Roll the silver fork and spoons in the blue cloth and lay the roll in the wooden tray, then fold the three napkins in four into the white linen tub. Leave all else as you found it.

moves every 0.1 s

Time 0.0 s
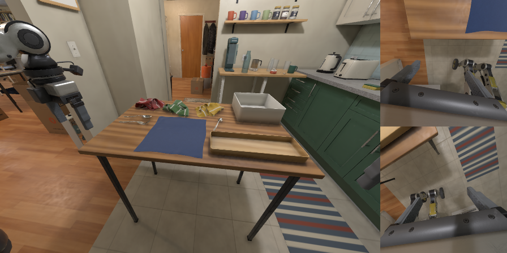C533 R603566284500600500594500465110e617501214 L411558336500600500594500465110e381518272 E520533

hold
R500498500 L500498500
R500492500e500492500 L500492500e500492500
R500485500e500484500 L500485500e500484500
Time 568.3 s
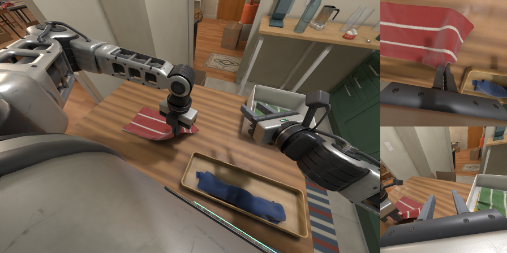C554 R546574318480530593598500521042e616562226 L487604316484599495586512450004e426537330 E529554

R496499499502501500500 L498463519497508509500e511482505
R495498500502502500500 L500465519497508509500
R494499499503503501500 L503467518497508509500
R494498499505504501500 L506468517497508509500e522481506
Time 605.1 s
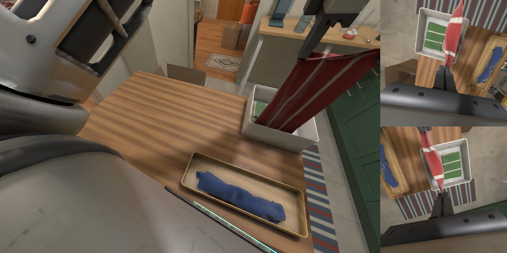C554 R606541321496599517538486592002e612513244 L573545334514599509465513407003e495497311 E529554

hold
hold
hold
hold
R498501495499500501500 L498501495
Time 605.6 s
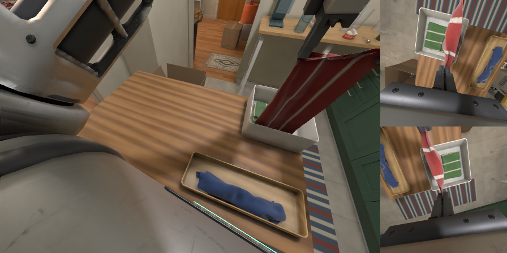C554 R606541321496599517538486592002e612513244 L573545334514599509465513407003e495497311 E529554

R496503490 L496502490499501500500
R496503489499500501500 L496503489
R496503491498500501500 L497503491498500500500
R497504493 L498504494
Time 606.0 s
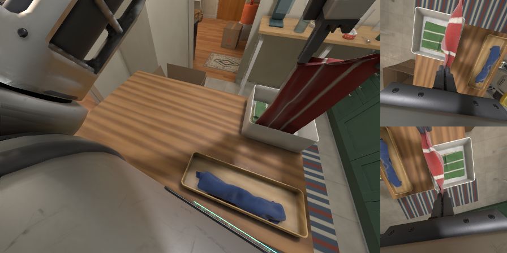C554 R605543317495599515538488592002e614514241 L571546330514599507464512408003e493496312 E529554

R499504496498500501500 L498504496
R499504498 L499504498
R500504500500500500500 L500504499
R500504501501500499500 L501505501e501499499
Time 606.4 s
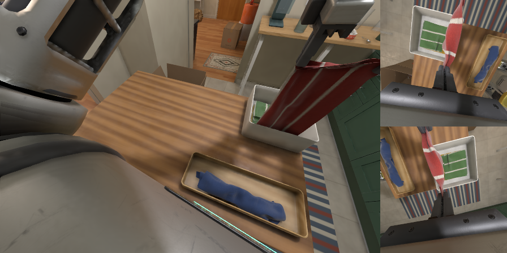C554 R604544315494599514538490592002e614515241 L571547329514599507464511407003e492496313 E529554

R501505501 L501505501
R501505502 L501504502501500500500
R501505503501500500500 L501505503501500500500
R502505507503500499500 L503505507503500499500
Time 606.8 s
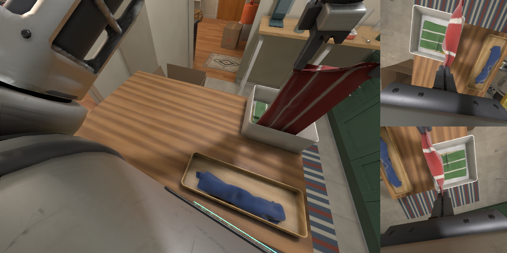C554 R604547316495599515538488592002e615516240 L571550330514599507464512407003e492496313 E529554

R505505511505500498500 L504505511505500498500
R506505515505501498500 L506505514505499498500
R507505518505501498500 L507505518505499498500
R507505519506501498500 L507505518506500497500
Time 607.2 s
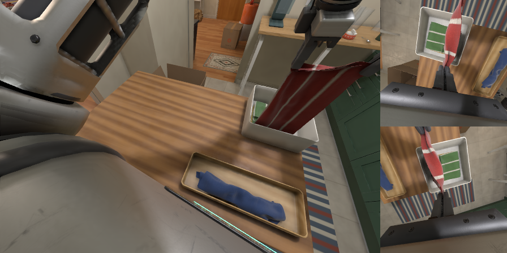C554 R607549322498598522539481590002e614517242 L574552336517598515465520408003e494498313 E529554

R507505517506500498500 L506505517506500497500
R507505516506500497500 L506504515506499498500
R506504516506501497500 L506504515506499498500
R506504516506501498500 L506504515506499497500e504501498
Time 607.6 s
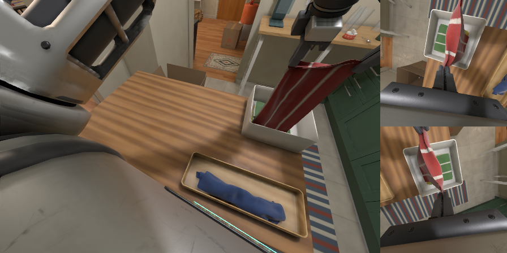C554 R610551330501595530538472588002e613519244 L576554342520595523467529410003e495500313 E529554

R506504516506501498500 L506505515506499497500
R506505515506501498500 L506504514506500498500
R506504514506501498500 L505504514505500498500
R506504514505500498500e498500503 L505504513505499498500
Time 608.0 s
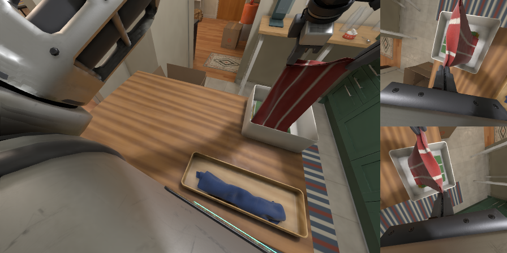C554 R612553336504592538539463585002e613521246 L579556349523592531469537413003e496501313 E529554

R505504514505500498500 L505503513505499498500
R505504513505501497500 L505503512505500498500
R505504512505501498500 L505503512505500498500
R505504512505500498500 L505504512505499498500
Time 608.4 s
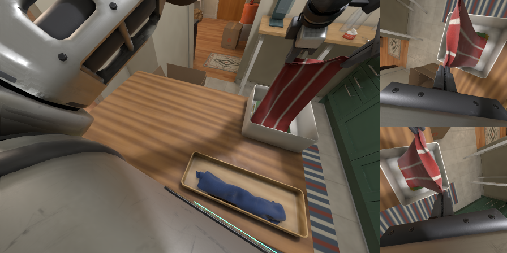C554 R615554342508589544538456582002e612521247 L581557354526589538471544415003e498503313 E529554

R504503512505500498500 L505504511505499498500
R503502507 L503502507
hold
hold
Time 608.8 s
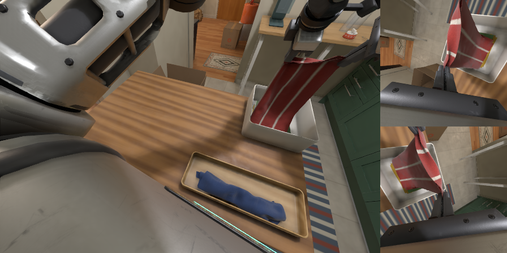C554 R616555345509587548537452580002e612522248 L582558357527587542472549417003e499505312 E529554

hold
hold
hold
hold
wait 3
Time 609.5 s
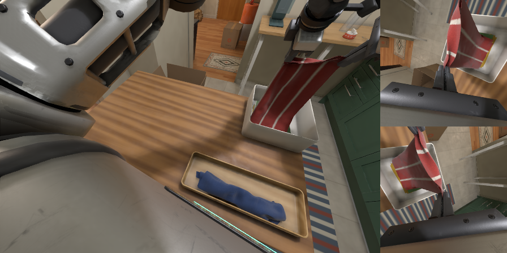C554 R616555345509587548537452580002e612522248 L582558357527587542472548417003e499505312 E529554

R501505507502501499500 L501505506503500499500
R502509514504501498500 L502510512505499498500
R503513517505501498500 L503513515506499497500
R504513516505500498500 L503513515506499497500e500512507
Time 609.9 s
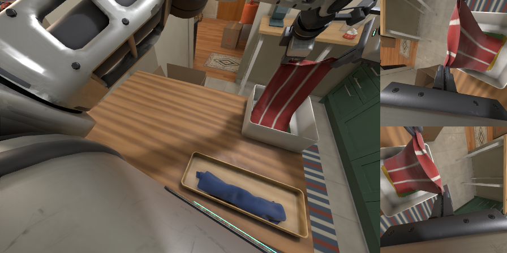C554 R617559350512584552537447576002e610525250 L583562362529583548474555421003e499507313 E529554

R505513514505500498500 L504513514506499498500e501516506
R505515514505501498500 L505515514506499498500
R506517515506501498500 L506516513506500498500
R506517514506501498500 L506516513505500498500
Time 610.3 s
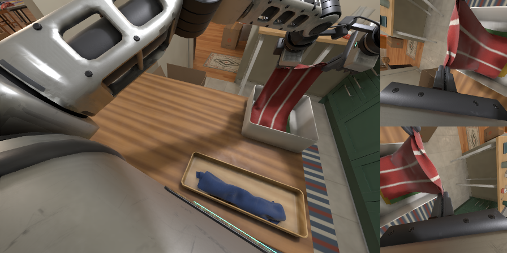C554 R619566357514580559536440572002e609529252 L585569368531578555477562425003e501514315 E529554

R505517512505501498500 L505517512505499498500e504518501
R503518509505500498500 L503518510505499498500e503518503
R501519507504500498500 L501519508505500499500e501516503
R500521504503500499500 L500520506504500500500e502517502
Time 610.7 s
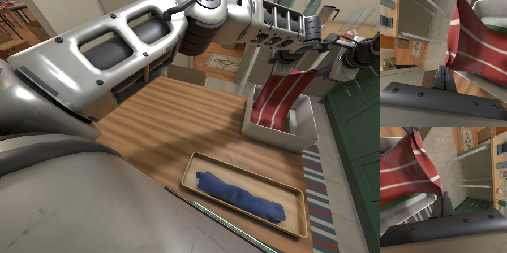C554 R620574361517575564534435568002e608534253 L587577372532573560478567429003e502521315 E529554

R498521503502501499500 L499521504503500501500e502516501
R499520502502501499500 L498521502503500501500e502514501
R498518500501500500500 L498519500e501514502
R498516497499499501500e500505501 L499518498500500501500
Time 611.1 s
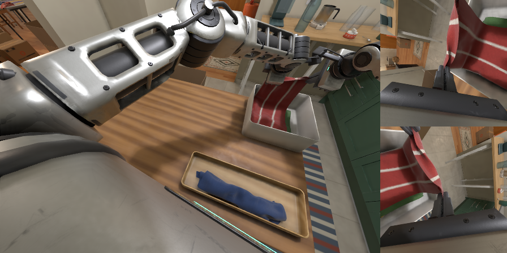C554 R620582361518574565534434567002e608538253 L586585372531572562478569431003e503527316 E529554

R498513496498500501500e500501499 L499514497499500501500
R497512494497500501500 L498513495499500501500
R497511492496499501500 L497511494497500501500
R497508491495499502500 L497508493495500501500
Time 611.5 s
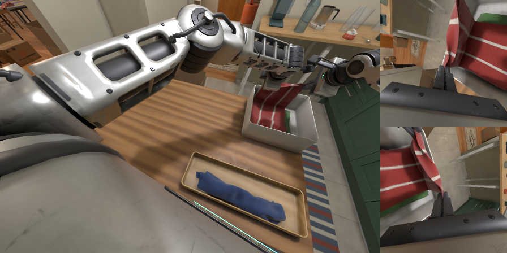C554 R619588358516578561535438570002e609540253 L585591370530574560477566429003e503530316 E529554

R496507489494499503500 L497507491495500502500
R495506488493499503500 L496507491495501502500
R495506488493499502500 L496506490495501502500
R495506488493499502500 L496506490495500502500
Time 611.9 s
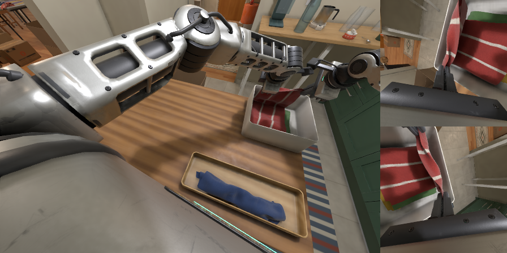C554 R616591353512584553536446576002e609540252 L583594366528580554474560424003e502530317 E529554

R495508487492499503500 L496508489494500503500
R495509486491500504500 L495509488493501503500
R494510486491499504500 L495510488493501503500
R494511486491499504500 L495510489493500503500
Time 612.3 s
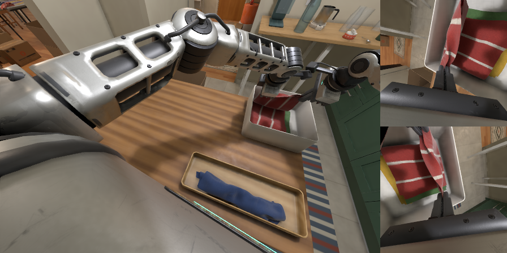C554 R614594347506590542538458583002e609540252 L581598361524586545471551419003e501531318 E529554

R494512486491499504500 L495511488493500503500
R494512486490499504500 L495511487493501502500
R494513485490499504500 L495512486493501502500
R494512485491499503500 L495510487493500503500
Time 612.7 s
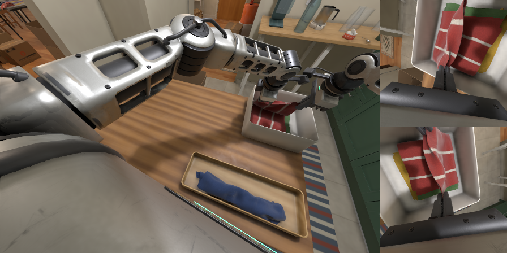C554 R612600341501596529539473588002e608541253 L579603356522591536469541414003e500533318 E529554

R497508490 L497507492
R499503497498500501500
hold
hold
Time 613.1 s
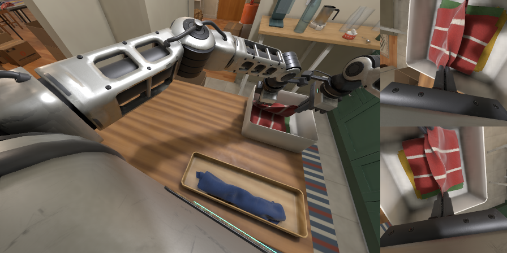C554 R611601339499597526539476589002e608542253 L579604354520592534469539413003e500534318 E529554

hold
R498505497498499500500 L499504497498501501500
R497511495497499501500 L497509494496501501500
R496515494496499502500 L497512493495500501500
R496515494496500502500e497503503 L497512494495500502500
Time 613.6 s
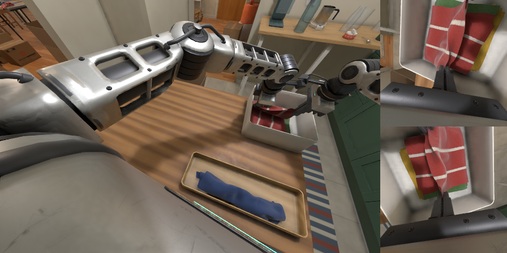C554 R610605338498597523538480590002e607544254 L578607352519594530468535412003e500536318 E529554

R496514493495500501500 L496512494495501502500
R496513494495499501500 L496511494495501502500
R496514494495499502500 L496512494495500502500
R497514493496499502500 L497512493495500502500
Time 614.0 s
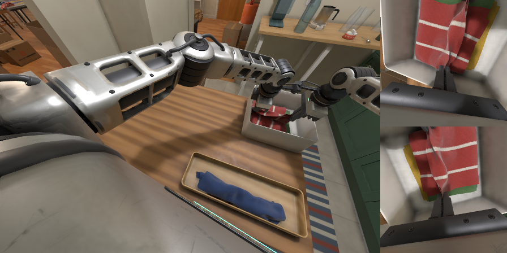C554 R608611335495599516538487592002e605545255 L576612350517596522466527410003e501540317 E529554

R496514493496500502500 L497511493496501502500
R496513494496500501500 L497510494496501502500
R497508497 L498506497497500501500
hold
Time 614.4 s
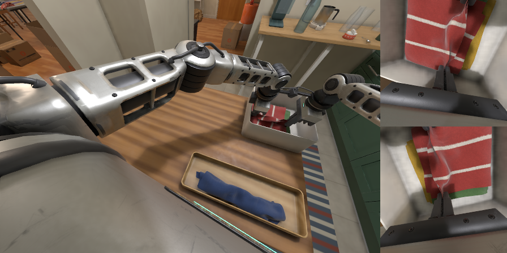C554 R607616333494599511538492592002e604548256 L575616348514598517465521409003e501543316 E529554

hold
R499500495500500501514 L499500497500500500514
R497500491500500501510 L498500495499500500517
R497499490 L498498494499500501500
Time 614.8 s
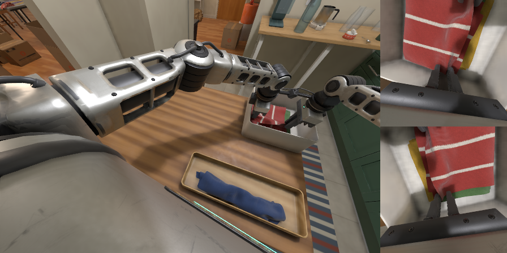C554 R606617331493599511538493592012e606548254 L575616346514598516465520409020e501542317 E529554

R497498491499500500507 L498497494499500501511
R497497492 L498497495
R497497492500500500506 L498496496499500500510
R497497493 L499495495499500501500
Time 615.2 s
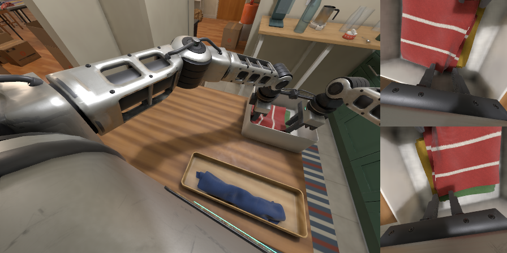C554 R605616327493599510538493592025e609547250 L574615344514598515465519408041e499541318 E529554

R498495493 L499493496499500501500
R498486494 L500487496
R499477494e508486492 L499479496498500500500e498483504
R499467495501500500500e509482492 L500470496e498480503
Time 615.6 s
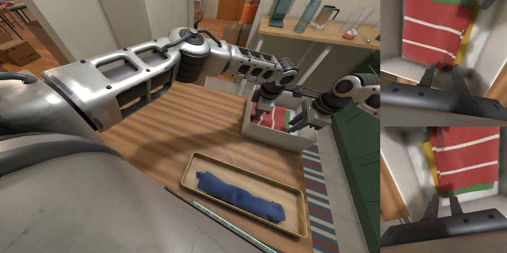C554 R604610324493599511538493592025e612544247 L574609342513598513465517408041e498537319 E529554

R501462496e508480491 L501465497499500501500
R502462499501500500500e505484494 L502464498499500500500
R503464501502500499500e504485495 L501466500500500499500
R504465502502500499500 L501466500500500498500
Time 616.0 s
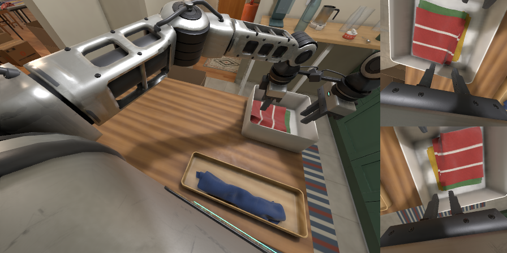C554 R605593324494599513538490592025e614536245 L574593342513598512465516408041e497528321 E529554

R505466503502500499500 L501466499
R508465506 L502464500500500498500
R508468506502500500500 L502468501e498482499
R504480504 L501480501e500487498
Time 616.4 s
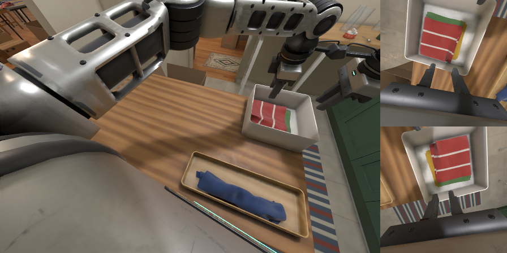C554 R608578326495599516538487592025e614530245 L575579342516598512465517408041e495521321 E529554

L501493500
R501501500 L501501500500500500500
hold
R499499499500500499509 L497499499500500500507
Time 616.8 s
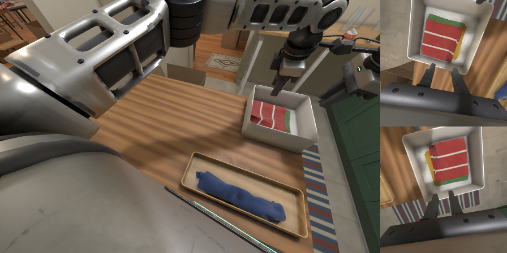C554 R608577326495598517538487592025e614529245 L575577342516598512465517408041e496520320 E529554

R495497491 L484496495
R492494482500500499515 L470493490500500500506
R490491478 L463492488
R489491478500500500508 L462492487499500501508
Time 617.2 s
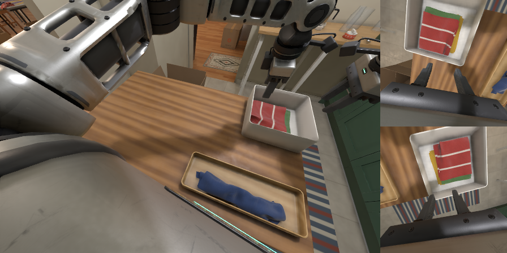C554 R605575320496599517537486592042e617529239 L565575338516598513465518408054e484516326 E529554

R489492479499500500500 L462493487e465485510
R489493479499500500509 L463492487499500501507e465486508
R489492478 L462492487
R490492478500500499509 L462492487499500501507
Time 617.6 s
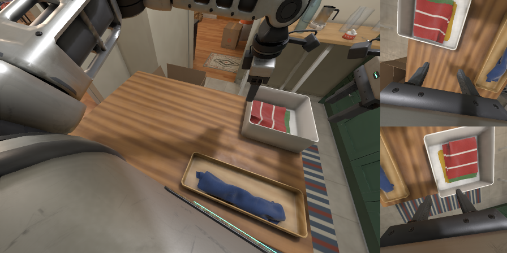C554 R600572310496599516538486592059e620528232 L548572333515598512465517408069e468511330 E529554

R490492478 L463492487
R490492478499500500508 L463492487499500501506
R490492478499500500500 L462492487
R489492479500500500508 L462492487500500501507e466493497
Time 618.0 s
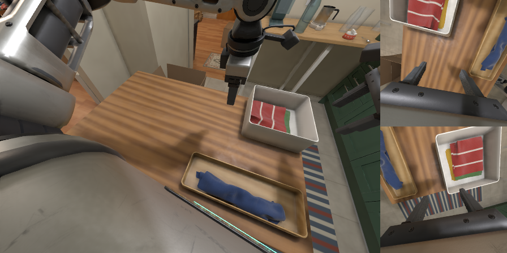C554 R596568301497599516537486592076e622527225 L532568327515598511465516408082e453509331 E529554

R489492479 L463492487e467493495
R490492478499500499509 L463492487499500502508
R490492478e502493486 L463492488
R489492478499500500508 L463492488499500501507
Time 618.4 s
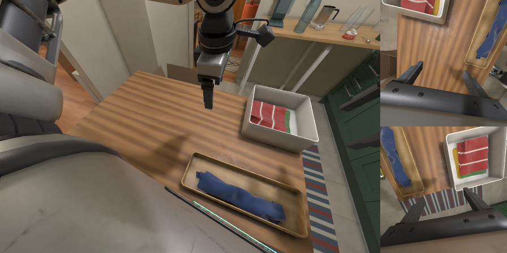C554 R591564291499599516537486592093e623525219 L516565322513599511465515408097e438507329 E529554

R489492478 L462492487
R489492479500500499509 L463493487499500501507
R490492479 L463493487
R490493480 L466493488
